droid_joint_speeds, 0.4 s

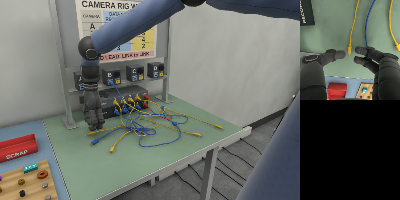R joints 102 -1 -128 73 -51 23 -17, 862 137 841, -1 7 -100, -100 -9 0, 22, tips 0 -23 159, 15 21 160, -15 21 160. Torso joints 705. Base. Camera 63 336 1296, 78 -50 -38, -53 -85 2

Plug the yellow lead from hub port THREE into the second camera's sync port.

[-0.15, 0.02, 0.06, -0.07, -0.06, -0.12, -0.11, 0.86, 0.000, 0.000, 0.000, 0.000, 0.000, 0.000, 0.000, 0.000, 0.000, 0.000, 0.000, 0.000, 0.000]
